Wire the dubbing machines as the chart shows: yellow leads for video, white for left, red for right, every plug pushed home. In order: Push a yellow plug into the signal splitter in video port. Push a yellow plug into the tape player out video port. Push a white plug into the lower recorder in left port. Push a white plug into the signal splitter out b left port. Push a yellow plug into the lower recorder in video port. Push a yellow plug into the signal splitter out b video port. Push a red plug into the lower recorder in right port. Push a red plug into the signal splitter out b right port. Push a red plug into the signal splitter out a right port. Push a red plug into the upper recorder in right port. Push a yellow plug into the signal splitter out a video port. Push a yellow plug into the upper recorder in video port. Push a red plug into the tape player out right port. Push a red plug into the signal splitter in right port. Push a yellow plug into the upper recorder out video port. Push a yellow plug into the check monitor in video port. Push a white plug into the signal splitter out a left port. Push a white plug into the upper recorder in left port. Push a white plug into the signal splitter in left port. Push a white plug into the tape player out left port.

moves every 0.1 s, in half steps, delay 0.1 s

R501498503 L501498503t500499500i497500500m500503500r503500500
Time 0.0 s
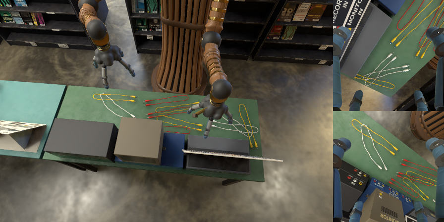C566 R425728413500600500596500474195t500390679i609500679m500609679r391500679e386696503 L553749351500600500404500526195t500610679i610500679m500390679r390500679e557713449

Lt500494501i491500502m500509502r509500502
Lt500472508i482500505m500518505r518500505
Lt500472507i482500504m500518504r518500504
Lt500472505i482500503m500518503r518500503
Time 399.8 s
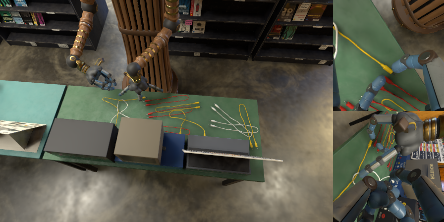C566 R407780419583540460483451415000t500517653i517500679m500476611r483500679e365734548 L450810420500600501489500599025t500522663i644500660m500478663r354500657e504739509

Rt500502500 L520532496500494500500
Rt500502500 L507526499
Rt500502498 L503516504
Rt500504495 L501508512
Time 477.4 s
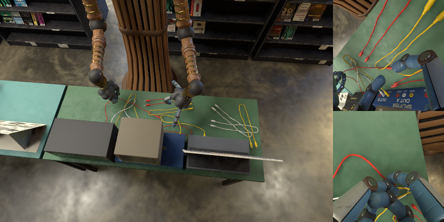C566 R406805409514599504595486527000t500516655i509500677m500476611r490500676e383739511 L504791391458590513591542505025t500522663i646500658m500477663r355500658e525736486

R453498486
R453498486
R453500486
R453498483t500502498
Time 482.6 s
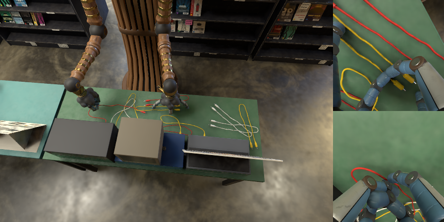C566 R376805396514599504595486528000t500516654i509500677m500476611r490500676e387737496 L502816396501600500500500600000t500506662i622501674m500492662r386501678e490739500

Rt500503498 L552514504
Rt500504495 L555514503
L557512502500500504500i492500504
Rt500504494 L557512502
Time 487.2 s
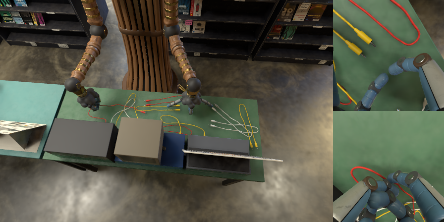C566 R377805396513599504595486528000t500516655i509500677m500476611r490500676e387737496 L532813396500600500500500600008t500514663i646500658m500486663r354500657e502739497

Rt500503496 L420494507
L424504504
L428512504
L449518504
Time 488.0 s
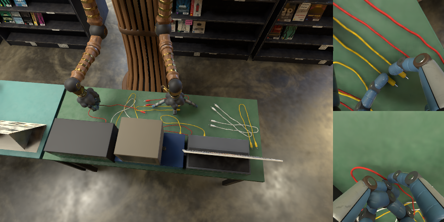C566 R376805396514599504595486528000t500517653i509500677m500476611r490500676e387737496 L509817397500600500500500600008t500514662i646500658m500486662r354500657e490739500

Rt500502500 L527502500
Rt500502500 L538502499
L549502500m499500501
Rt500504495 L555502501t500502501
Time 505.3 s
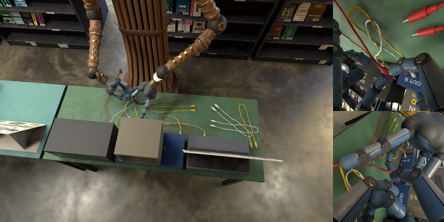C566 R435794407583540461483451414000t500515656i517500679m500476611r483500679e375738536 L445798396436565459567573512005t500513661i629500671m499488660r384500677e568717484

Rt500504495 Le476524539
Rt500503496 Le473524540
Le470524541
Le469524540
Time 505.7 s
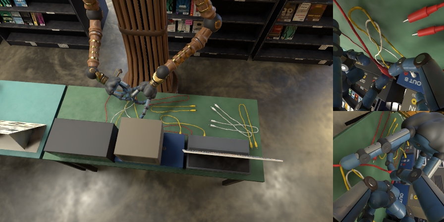C566 R435794407583540461483451414000t500517653i517500679m500476611r483500679e375738536 L445798396436565459567573512005t500513661i629500671m499488660r384500677e563722493

Le464524540
Rt500502498 Le462522541
Rt500502499 Le461522538
Le462520535
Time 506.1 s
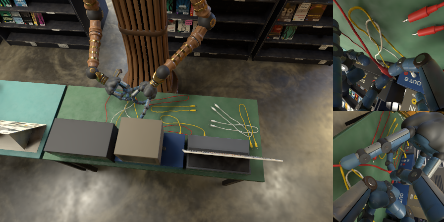C566 R435794407583540461483451414000t500517652i517500679m500476611r483500679e375738535 L445798396436565459567573512005t500513661i629500671m499488660r384500677e556727502

Rt500502500 L499498502e473514522
hold
Rt500502500
Rt500502498
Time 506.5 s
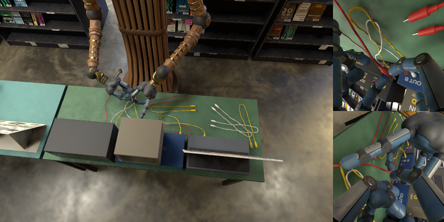C566 R435794407583540461483451414000t500516655i517500679m500476611r483500679e375738535 L445798396436565459567573512005t500513661i629500671m499488660r384500677e551730507

Rt500504495
hold
R504502502t500504495
R514506498500504500500t500503496
R525510495501506498500
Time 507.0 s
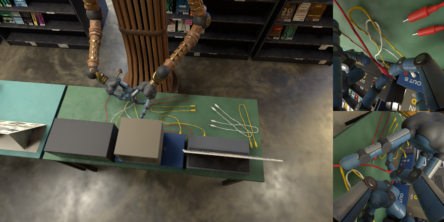C566 R435794407583540461483451414000t500517653i517500679m500476611r483500679e375738535 L445798396436565459567573512005t500513661i629500671m499488660r384500677e551730507

R533512492501506498500
R532510489
R523508489t500502499
R515506492
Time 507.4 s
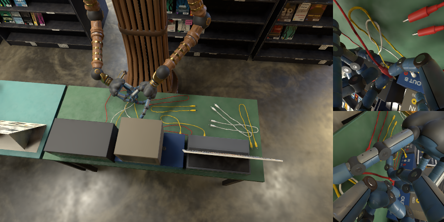C566 R441797405581540458479452415000t500517652i517500679m500476611r483500679e376738534 L445798396436565459567573512005t500513661i629500671m499488660r384500677e551730507

R506502496t500502499
Rt500502499
Rt500502500
Rt500502500
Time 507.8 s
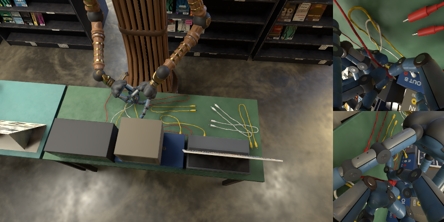C566 R443798403581540458479452415000t500517654i517500679m500475611r483500679e377739532 L445798396436565459567573512005t500513661i629500671m499488660r384500677e551730507

Rt500503498i493500499r508500498
Rt500504495
Ri492500498r509500498
Rt500504495i492500497r507500498
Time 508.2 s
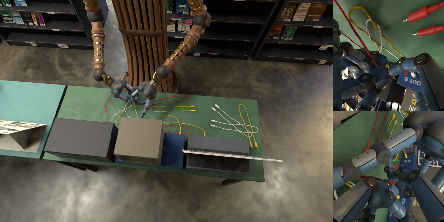C566 R443798403581540458479452415000t500516655i513500678m500476611r488500678e376739532 L445798396436565459567573512005t500513661i629500671m499488660r384500677e551730507

Rt500503496i490500496r510500496
Rr512500494
Ri489499495r514500492
Ri487499493r516500490
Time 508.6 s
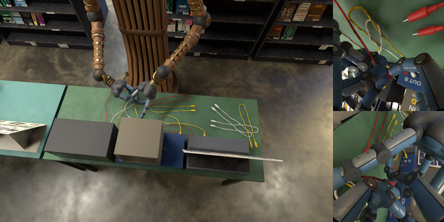C566 R443798403581540458479452415000t500517652i511500679m500476611r490500679e376739532 L445798396436565459567573512005t500513661i629500671m499488660r384500677e551730507

Rt500502498i485499491
Rt500502499i484500490
hold
hold
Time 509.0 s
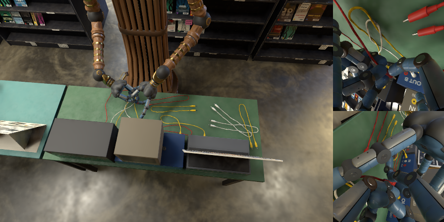C566 R443798403581540458479452415000t500517653i511500679m500476611r491500678e376739532 L445798396436565459567573512005t500513661i629500671m499488660r384500677e551730507

Lt500496498m500505498
L500498500t500499500m500501500
Lt500501500m500499500e508496488
Lt500502499m500499499
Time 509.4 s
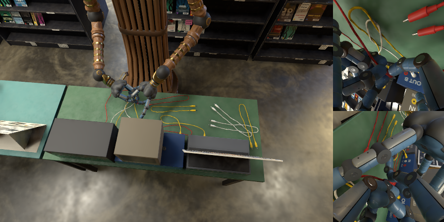C566 R443798403581540458479452415000t500516654i511500679m500476611r491500678e377739532 L445798396436565459567573512006t500514662i629500671m499488661r384500677e551730507

Lt500502499m500498499
Lt500503499m500497499
Lt500506501i505500496m500493501r490500495
Li511500492m500493502r480500489
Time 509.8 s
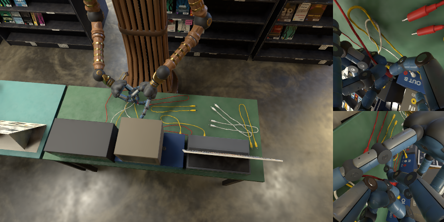C566 R444798403581540458479452415000t500516654i511500679m500476611r491500678e377739532 L445798396436565459567573512011t500516661i629500671m500486660r384500677e552729506

Lt500504501r480500488
Lt500502501i508500494m500497502r482500488
Li505500496r488500491
L500498500i505500496e507496490
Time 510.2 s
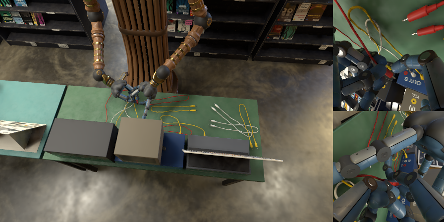C566 R443798403581540458479452415000t500517653i511500679m500476611r491500678e376739532 L445798396436565459567573512023t500522662i638500665m500479662r362500664e552729506

L503498499i505500496r497500497
L507496499i505500495m500499500r497500497e520488483
L515488501i504500496e534482481
L524482505r496500496e547474483
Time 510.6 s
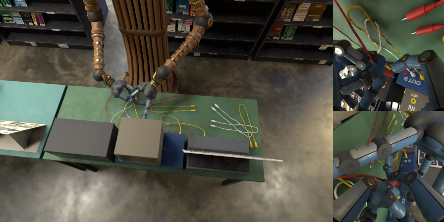C566 R443798403581540458479452415000t500517654i511500679m500475611r491500678e377738532 L446798396436565459567573512024t500522663i643500660m500478663r357500661e554727503

L530476511e555468483
L535472515r495500496e560462483
L528474516e552464486
L513486509r497500497
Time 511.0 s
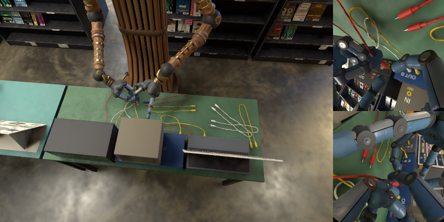C566 R443798403581540458479452415000t500516654i511500679m500476611r491500678e377738532 L452793397436565459567573512025t500522663i646500657m500477663r357500660e566721500

hold
hold
hold
R497498501500504509500 L509496504504508497500
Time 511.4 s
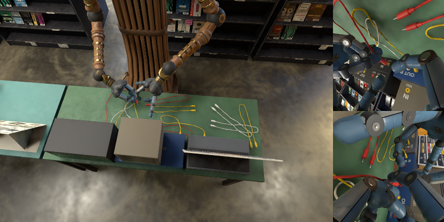C566 R443798403581540458479452415000t500516653i511500679m500476611r491500678e377738532 L454791398436565459567573512025t500522663i646500657m500477663r354500657e569718499

R498496499500508518500 L520490505506514496500
R500494496502512523500 L526486502511518496500
R499494493503514526500 L529486501513520496500
R496492489502514528500 L530486499514522494500
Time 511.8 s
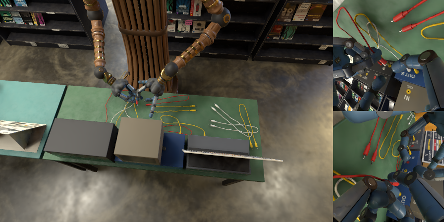C566 R443798403574549454480450415000t500517653i511500679m500476611r491500678e376738535 L458790399434568468570571510025t500522663i646500657m500477663r354500657e576711490

R496492487499514529500 L526488497514522494500e530444419
R494494481499514529500 L521490497514522494500
R491496478501514530500 L517492497514522494500
R492496476501516530500 L513494496514522494500
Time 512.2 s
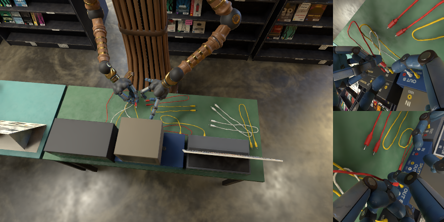C566 R442797399557563447483447417000t500516654i511500679m500476611r491500678e376738536 L464788399434574487574567506025t500522663i646500657m500477663r354500657e584699473

R493496474502516528500 L510496494514522494500
R491500473502514528500 L508498493514522494500
R489504468501514530500 L505498489516522495500
R488514461503514530500 L503500486514522494500
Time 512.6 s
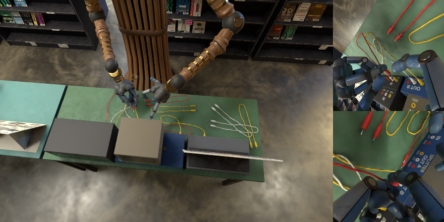C566 R440797392536574443485444419000t500516654i511500679m500476611r491500678e380739531 L467788398437577506577563500025t500522663i646500657m500477663r354500657e582693459

R487524451503514530500 L501500485514522494500
R485530441501514530500 L499502484514522494500
R486532439502514528500 L498502481514522494500
R485528441503514526500 L496504482513520493500
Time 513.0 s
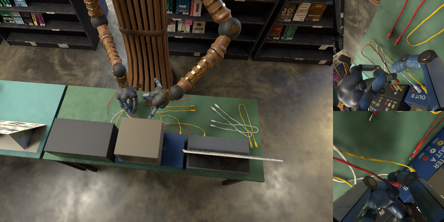C566 R436803381513580441490442419000t500517653i511500679m500476611r491500678e385739518 L468788395443578525579560494025t500522663i646500657m500477663r354500657e575691446

R485524445502512523500 L495504484510516494500
R487518453500506513500 L495502488509512496500
R492510462500502504500 L497500492506510496500
R496502480 L496500498
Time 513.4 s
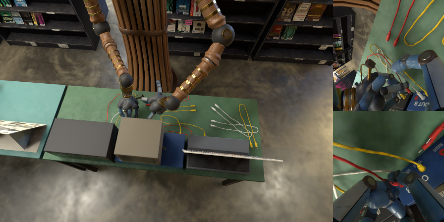C566 R433809368495581441492441420000t500517654i511500679m500475611r491500678e390738503 L467789391450577539581558489025t500522663i646500657m500477663r354500657e565690435

R497498496
R498498504
L499498502
hold
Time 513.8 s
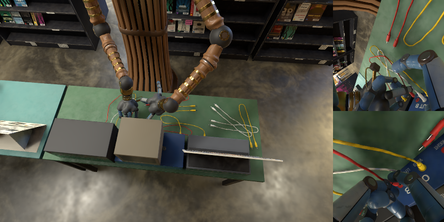C566 R432809365495581441493441419000t500516654i511500679m500476611r491500678e391738500 L467789391451577541581558488025t500522663i646500657m500477663r354500657e563689433

hold
R498498499
R497496496
R496496494
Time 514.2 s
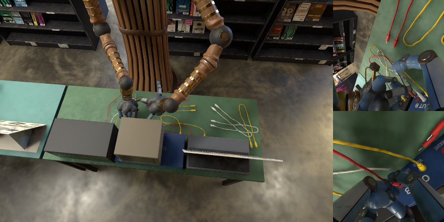C566 R432809365495581441493441419000t500516653i511500679m500476611r491500678e391738500 L467789390451577541581558488025t500522663i646500657m500477663r354500657e563689433

R498498495
R498500495
R497500496
R497498496
